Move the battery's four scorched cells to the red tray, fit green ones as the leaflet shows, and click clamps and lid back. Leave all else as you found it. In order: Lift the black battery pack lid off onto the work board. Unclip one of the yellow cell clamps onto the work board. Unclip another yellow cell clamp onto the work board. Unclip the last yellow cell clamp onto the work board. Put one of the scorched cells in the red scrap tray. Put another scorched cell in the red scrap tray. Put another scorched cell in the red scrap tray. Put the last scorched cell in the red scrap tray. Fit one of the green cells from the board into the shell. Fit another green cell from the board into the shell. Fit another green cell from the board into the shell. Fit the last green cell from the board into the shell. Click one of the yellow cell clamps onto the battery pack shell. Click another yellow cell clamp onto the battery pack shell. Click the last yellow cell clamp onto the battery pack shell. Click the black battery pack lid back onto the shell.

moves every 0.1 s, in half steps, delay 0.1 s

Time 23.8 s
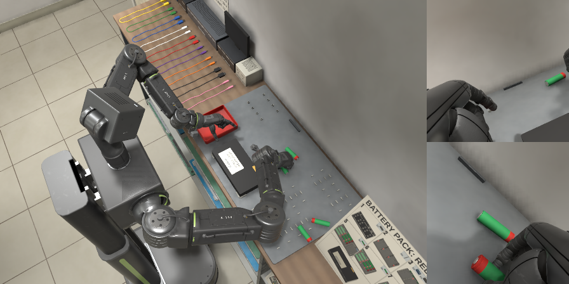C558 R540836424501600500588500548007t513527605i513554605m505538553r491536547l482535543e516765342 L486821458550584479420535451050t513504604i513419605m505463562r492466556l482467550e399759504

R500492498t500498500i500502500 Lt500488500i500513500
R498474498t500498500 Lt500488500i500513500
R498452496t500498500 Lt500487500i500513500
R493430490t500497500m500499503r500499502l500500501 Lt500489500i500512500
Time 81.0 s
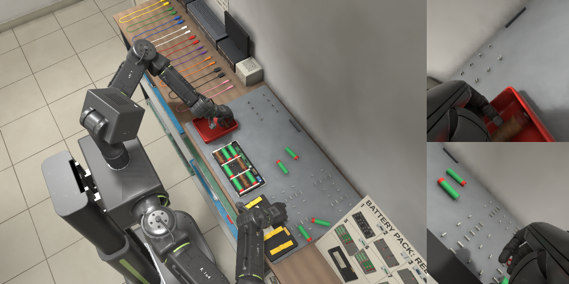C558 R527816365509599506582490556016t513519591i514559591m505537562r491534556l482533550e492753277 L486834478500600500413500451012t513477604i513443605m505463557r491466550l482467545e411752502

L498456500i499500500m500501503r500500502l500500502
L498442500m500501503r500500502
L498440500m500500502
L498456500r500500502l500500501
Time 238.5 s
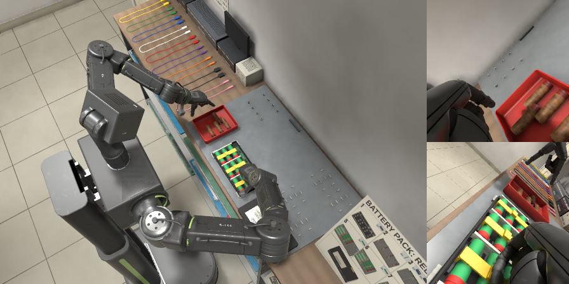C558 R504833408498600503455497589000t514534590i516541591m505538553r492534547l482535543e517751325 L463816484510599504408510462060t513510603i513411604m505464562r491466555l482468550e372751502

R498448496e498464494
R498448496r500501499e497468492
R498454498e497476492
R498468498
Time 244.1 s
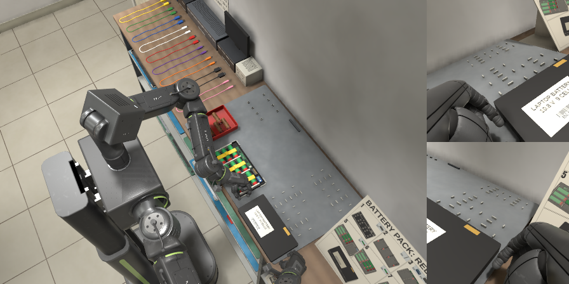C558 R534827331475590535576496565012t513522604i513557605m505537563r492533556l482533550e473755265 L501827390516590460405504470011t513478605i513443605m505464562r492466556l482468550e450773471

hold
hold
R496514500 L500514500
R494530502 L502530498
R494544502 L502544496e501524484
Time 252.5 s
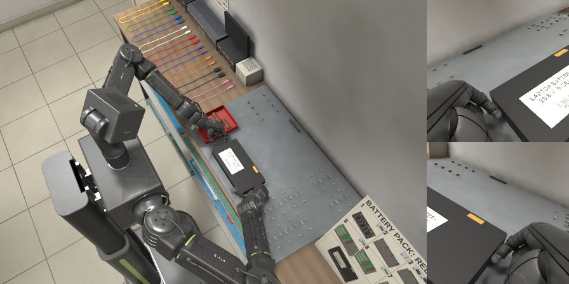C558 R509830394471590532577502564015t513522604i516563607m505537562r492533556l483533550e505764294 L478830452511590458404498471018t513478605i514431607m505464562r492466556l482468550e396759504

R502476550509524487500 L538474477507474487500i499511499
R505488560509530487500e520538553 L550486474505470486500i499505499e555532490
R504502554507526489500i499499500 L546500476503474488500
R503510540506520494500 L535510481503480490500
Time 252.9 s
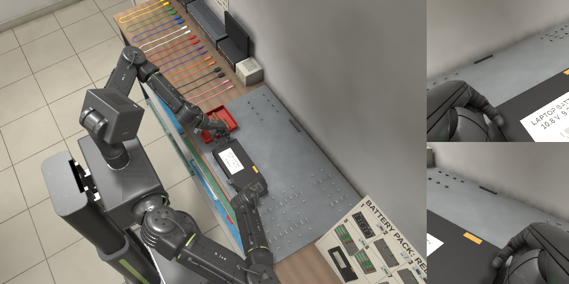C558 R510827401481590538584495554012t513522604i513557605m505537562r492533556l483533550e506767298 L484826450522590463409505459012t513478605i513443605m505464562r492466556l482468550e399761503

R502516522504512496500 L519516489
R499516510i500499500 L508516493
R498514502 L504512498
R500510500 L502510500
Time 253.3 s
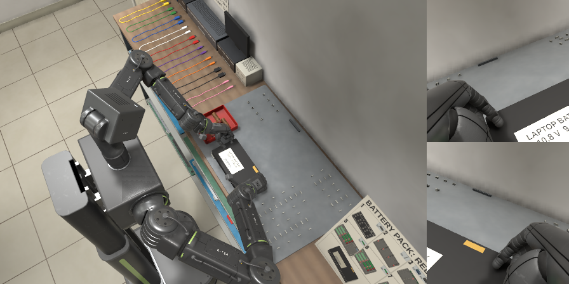C558 R511828405486590541588492548012t513522604i513557605m505536562r492533556l483533550e508772303 L488828448527590466412509453012t513477605i513443605m505464562r492466556l482468550e405765502

R500512500 L500510500
L502512500
Rt499498501 Lt499501500
L502508500t499502500
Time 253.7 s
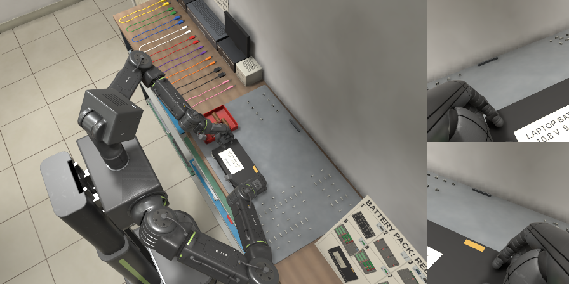C558 R511829405486590541588492547011t514523604i513557605m505536562r492533556l483533550e507772303 L488828448527590466412509453011t513477604i513443605m505464562r492466556l482468550e405765502

R500500502 L502500500
R498490502t498497501 L500488500t498502500
R498472500 L500470498
R494458498 L496458496
R494460496 L494460496
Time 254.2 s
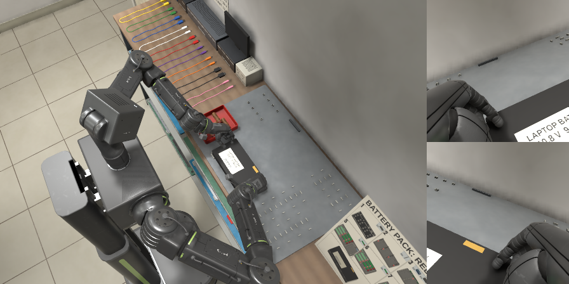C558 R511828405486590541588493547012t512522605i513557605m505536562r492533556l483533550e508772303 L489828448527590466412508453013t512478604i513443605m505464562r492466556l482468550e405765502

Rt500501500 L494474496500500500500t501499500
R498490498
hold
hold
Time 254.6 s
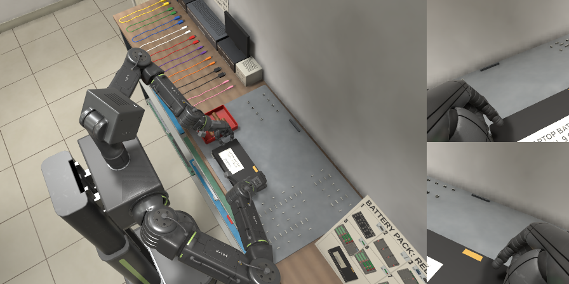C558 R510823405486590541588492547013t512521605i513557605m505536562r492533556l483533550e508770302 L488823448527590466412508453012t512478604i513443605m505464562r492466556l482468550e404763502

hold
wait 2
R498500498
R500500496 L500500496
hold
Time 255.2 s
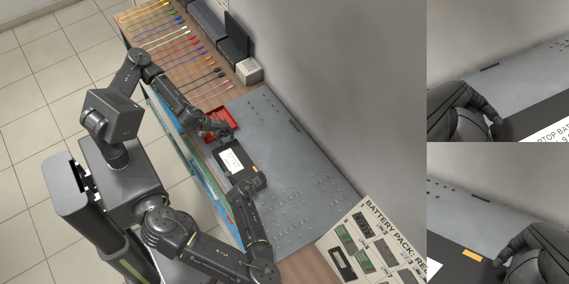C558 R511823405486590541588492547012t512522605i513557605m505536562r492533556l483533550e508769302 L488823448527590465412508453012t513478604i513443605m505464562r492466556l482468550e404763502

hold
hold
hold
R498482498t501498500i500502500 L496482500t500504500i500497500
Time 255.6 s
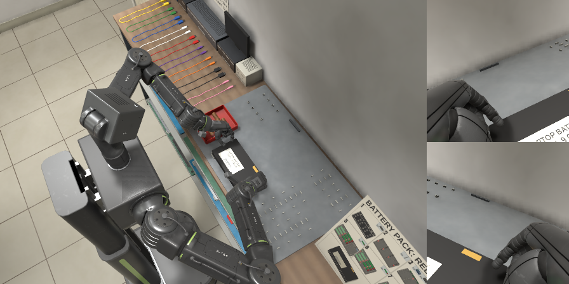C558 R511823405486590541588492547012t512522605i513557605m505536562r492533556l483533550e508769302 L488823447527590466412508453012t513478604i513443605m505464562r492466556l482468550e404763502

R501464492t501493500i500507500 L492464503t500510500i500491500
R508446471496498496500t500487500i500513500 L479446520504502502500t500515500i500486500e471458510
R516438447494498494500t500483500i500517500 L463438541508502503500t500517500i500483500
R528438416487496491500t500481500i500518500e468436422 L443438569514504505500t500518500i500482500
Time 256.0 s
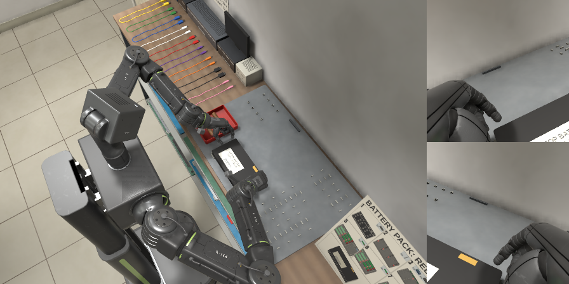C558 R512818403486590540587492548025t513514605i513566606m505536562r492533556l483533550e507767300 L487817449527590466412508453028t513488604i512433605m505464562r492466556l482468550e403760503

R536442389485494489500t500481499i500518499e447434404 L425442590519506507500t500518499i500482499
R542446372481494487500t500484498i500515498e430436393 L414446605521508508500t500514499i500487499
R544448366481494487500i500509498 L408450609521508508500
R544452370481494487500 L414454605521508508500
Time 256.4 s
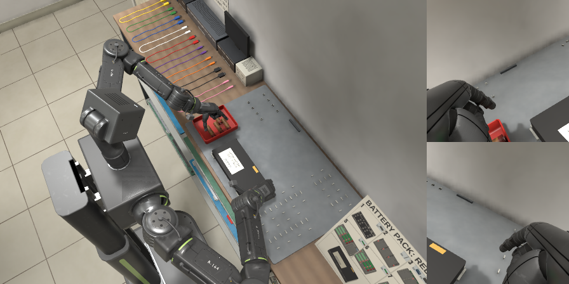C558 R517809386491594533586491551057t513492604i513587604m505536562r492533556l483533550e501757287 L476809463523594474410510457058t512509604i512412604m505464562r492466556l482468550e386752504

R539458383483494487500 L421458596519506509500t500501500
R533466401487494489500 L434466581517506507500
R526474422489496493500 L449474564512504505500
R516482449 L467484541
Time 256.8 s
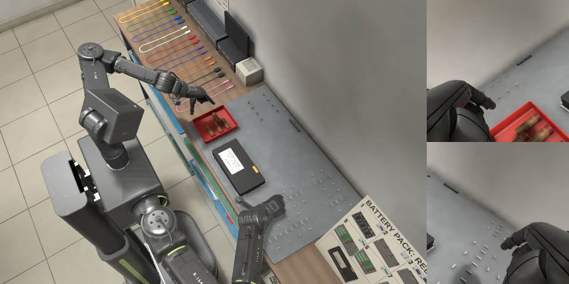C558 R523803368496597524583490554061t512489603i513589604m505536562r492533556l483533550e487752273 L464802478518597483409510461060t512511603i512413605m505464562r492466556l482468550e365751500

R508490473496498496500 L482492521
L491496509502500502500
hold
hold
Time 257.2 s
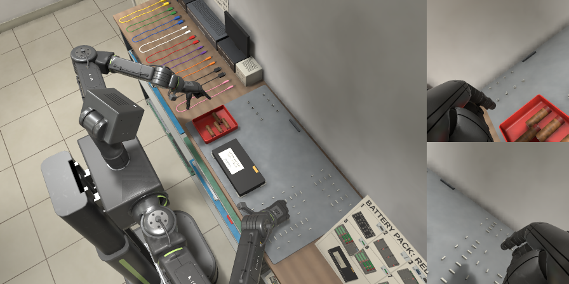C558 R525801363498598522582489556061t512489603i513589604m505536562r492533556l483533550e482751270 L461801482517597485408510462060t512510603i512413605m505464562r492466556l482468550e359751498

hold
hold
hold
hold
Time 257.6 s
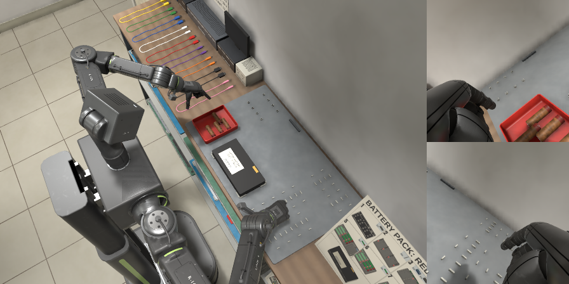C558 R525801363498598522582489556061t512489603i513589604m505536562r492533556l483533550e482751270 L461801482517597485408510462060t512510603i512413605m505464562r492466556l482468550e359751497

hold
hold
hold
hold
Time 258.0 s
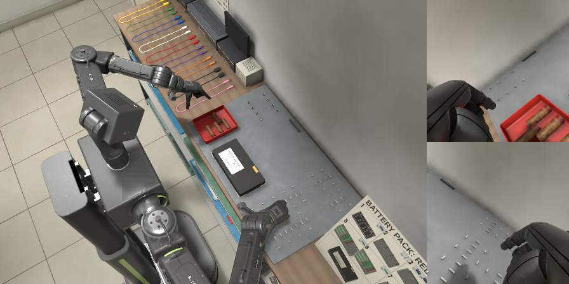C558 R525801363498598522582489556061t512489603i513589604m505536562r492533556l483533550e482751270 L461801482517597485408510462060t512510603i512413605m505464562r492466556l482468550e359751497

done
